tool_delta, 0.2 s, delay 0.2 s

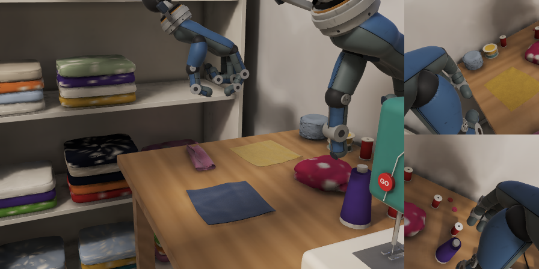R 277 235 636, -2 100 1, 98 1 21, 84, tips 27 20 198, 42 130 200, 11 130 200, -19 65 107. L 44 275 1110, 8 97 -22, -98 3 -21, 15, tips 29 -47 176, 31 -104 178, 10 -70 120, -18 -64 107. Camera 1157, 0 33 94, 100 0 0

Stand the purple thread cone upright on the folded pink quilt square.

R497503501498498500501t500500500i500500500m500500500r500500500 L499499499501500500501t500501501i500500500m500500499r500500500
